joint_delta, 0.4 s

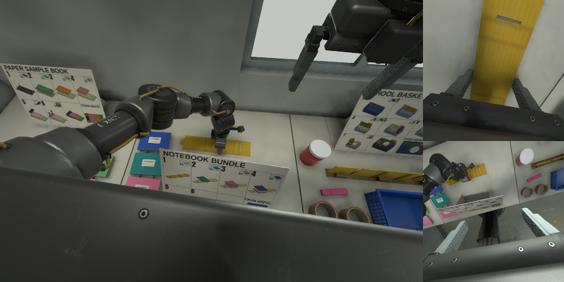R joints 133 27 -84 128 -84 45 -164, 355 -155 573, 0 0 -100, 0 -100 0, 110. L joints 61 -4 -102 50 -64 -16 56, 503 23 15, 0 0 -100, -100 -3 0, 79. Torso joints 866. Base. Head 9 62. Camera 114 9 783, 46 7 -88, 15 -99 0

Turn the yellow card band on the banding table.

R500500499499500499499500 L497497498490504501496498 B500500500
